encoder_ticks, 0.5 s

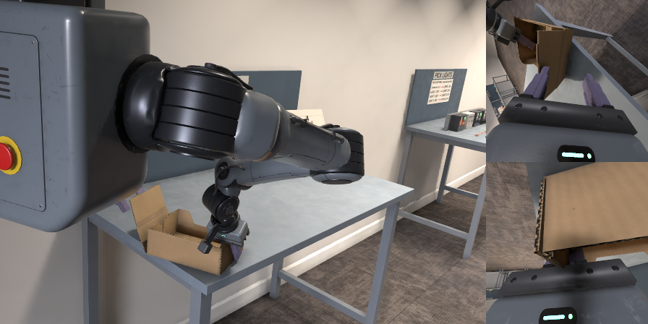R joints 73 28 -105 94 -53 -44 148, 537 -114 873, 49 -2 -87, 2 100 -1, 14. L joints 67 53 -84 86 -52 24 124, 516 194 957, 1 -69 -72, -1 72 -69, 66. Torso joints 496. Base. Camera -463 -503 1449, 89 34 -29, 38 -92 9
2875,2363,853,3122,1448,1552,3737,14,2807,2649,1088,3029,1455,2326,3461,66,496,0,0,2048

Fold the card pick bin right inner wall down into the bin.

2869,2359,841,3121,1464,1526,3735,5,2848,2545,1074,3065,1426,2195,3574,66,495,0,0,2048
